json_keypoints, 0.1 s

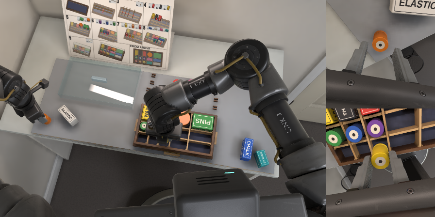R 380 44 103, 0 0 -100, -24 -97 0, 30. L 507 489 80, 0 0 -100, -86 -51 0, 44. Base. Camera 103 57 1113, 35 -2 -93, -8 -100 -1
{"right": {"points": [379.7, 44.0, 223.0, 386.1, 68.0, 102.9, 373.9, 19.5, 103.0]}, "left": {"points": [506.8, 488.5, 200.4, 479.1, 472.3, 80.4, 534.0, 505.1, 80.3]}, "base": [0.0, 0.0, 0.000]}

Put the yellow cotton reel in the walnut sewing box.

{"right": {"points": [379.8, 44.8, 212.8, 385.8, 67.3, 92.9, 374.6, 22.5, 92.8]}, "left": {"points": [506.9, 488.7, 200.1, 479.2, 472.5, 80.2, 534.1, 505.3, 80.1]}, "base": [-0.1, 0.0, 0.000]}
